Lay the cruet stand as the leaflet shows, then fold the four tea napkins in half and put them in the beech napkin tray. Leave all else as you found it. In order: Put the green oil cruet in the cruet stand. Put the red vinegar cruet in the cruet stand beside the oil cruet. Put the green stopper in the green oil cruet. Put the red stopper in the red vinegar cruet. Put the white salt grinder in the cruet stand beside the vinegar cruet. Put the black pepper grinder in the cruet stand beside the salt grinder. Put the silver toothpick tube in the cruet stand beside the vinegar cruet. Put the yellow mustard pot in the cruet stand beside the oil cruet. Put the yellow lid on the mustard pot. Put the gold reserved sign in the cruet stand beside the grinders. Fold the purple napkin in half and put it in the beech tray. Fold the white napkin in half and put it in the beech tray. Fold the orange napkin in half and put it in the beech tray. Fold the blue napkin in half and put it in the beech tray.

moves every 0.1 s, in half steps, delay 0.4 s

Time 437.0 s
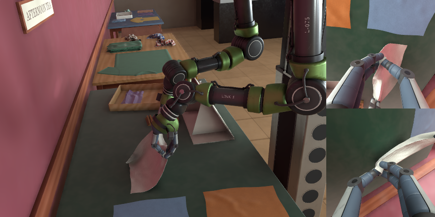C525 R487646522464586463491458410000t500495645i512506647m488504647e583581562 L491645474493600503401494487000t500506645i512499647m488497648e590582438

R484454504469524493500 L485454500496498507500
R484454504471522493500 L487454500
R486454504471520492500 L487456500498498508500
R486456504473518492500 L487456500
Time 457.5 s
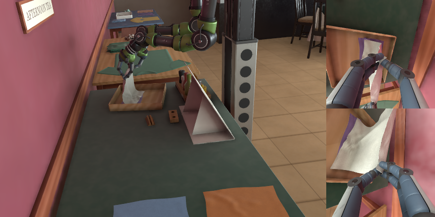C525 R444639710442562447438424479000t500496645i512505647m488503647e550583720 L439636658477597502403477503000t500506645i512499647m488497648e545582617

R477526501 L476526503
R477526501 L477526501
R477526501 L479528502
R481528501 L479526500
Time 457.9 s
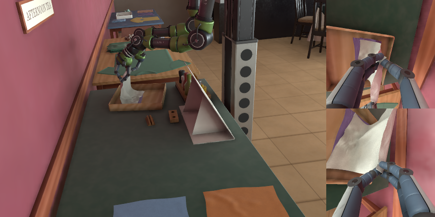C525 R439644710442562447438424479000t500496645i512505647m488503647e545583721 L435641658477597502403477503000t500506645i512499647m488497648e541581619

R481530501 L481530501
R483530501 L483528501
R485528502 L485528500
R487524500 L487526500
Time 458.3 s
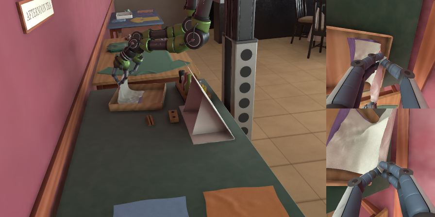C525 R435648710442562447438424479000t500496645i512505647m488503647e540583722 L430645659477597502403477503000t500506645i512499647m488497648e537580620

R492520500 L490520499
R494514500 L494514500
L498508499
hold
